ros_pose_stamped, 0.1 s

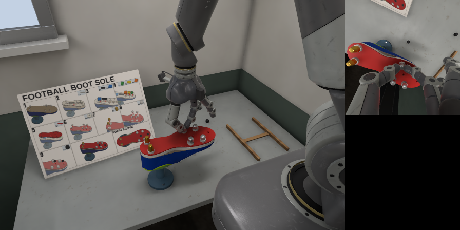R 455 95 193, 0 0 -100, 40 -92 0, 7, tips 0 -18 175, 30 108 169, 0 13 177, -30 108 169. Base. Camera -78 331 656, 76 -28 -59, -36 -93 -2
pose: {position: {x: 0.4548, y: 0.0955, z: 0.1929}, orientation: {x: 0.979, y: 0.204, z: 0.000, w: 0.001}}
gripper: {position: 0.0073}
thumb: {thumb_x: 0.0000, thumb_y: -0.0178, thumb_z: 0.1752}
index: {index_x: 0.0303, index_y: 0.1081, index_z: 0.1694}
middle: {middle_x: 0.0000, middle_y: 0.0128, middle_z: 0.1768}
ring: {ring_x: -0.0303, ring_y: 0.1080, ring_z: 0.1694}
base: {forward: 0.0000, left: 0.0000, turn_left: 0.000}

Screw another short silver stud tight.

pose: {position: {x: 0.4549, y: 0.0956, z: 0.1918}, orientation: {x: 1.000, y: -0.026, z: 0.000, w: 0.001}}
gripper: {position: 0.0000}
thumb: {thumb_x: 0.0000, thumb_y: -0.0145, thumb_z: 0.1741}
index: {index_x: 0.0303, index_y: 0.1094, index_z: 0.1679}
middle: {middle_x: 0.0000, middle_y: 0.0088, middle_z: 0.1754}
ring: {ring_x: -0.0303, ring_y: 0.1095, ring_z: 0.1681}
base: {forward: 0.0001, left: 0.0000, turn_left: 0.000}
